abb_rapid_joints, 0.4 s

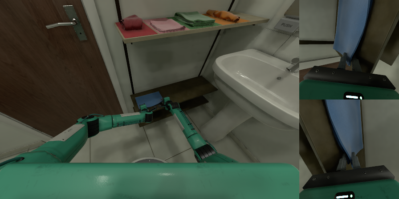R joints 22 8 -23 68 22 -30 -97, 746 -124 403, 77 31 -56, 52 20 83, 18. L joints 47 13 -91 73 -8 -78 17, 666 75 402, 78 30 -55, -51 -20 -84, 17. Torso joints 369. Base. Head 0 50. Camera 130 0 1156, 64 0 -77, 0 -100 0
T_ROB_R: MoveAbsJ [21.6,7.8,-23.0,68.2,21.5,-29.6,-97.5], vmax, fine, tool0;
T_ROB_R: g_MoveTo 18.0;
T_ROB_L: MoveAbsJ [47.0,13.3,-90.9,73.3,-7.6,-77.9,17.1], vmax, fine, tool0;
T_ROB_L: g_MoveTo 17.2;
Set_torso [369.2];
Set_base [0.0,0.0,0.0];
Set_head [0.0,50.0];

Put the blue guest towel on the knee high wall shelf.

T_ROB_R: MoveAbsJ [21.9,7.8,-23.0,68.5,21.3,-30.3,-97.2], vmax, fine, tool0;
T_ROB_R: g_MoveTo 28.6;
T_ROB_L: MoveAbsJ [47.4,13.6,-90.5,73.8,-6.8,-78.0,16.3], vmax, fine, tool0;
T_ROB_L: g_MoveTo 28.2;
